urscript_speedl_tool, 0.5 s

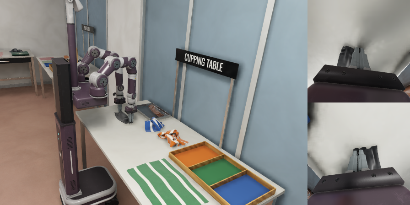R -146 860 1791, 0 100 0, -85 0 -52, 6. L -265 860 1984, 0 100 -1, 85 0 52, 3. Base. Camera 885, 2 36 93, 100 -6 0

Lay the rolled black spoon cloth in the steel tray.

speedl(in_tool([0.000, 0.000, 0.000, 0.00, 0.00, 0.00]), a=5) # right
rq_move(236) # right
speedl(in_tool([0.000, 0.000, 0.000, 0.00, 0.00, 0.00]), a=5) # left
rq_move(255) # left
set_base([0.006, 0.014, 0.000])
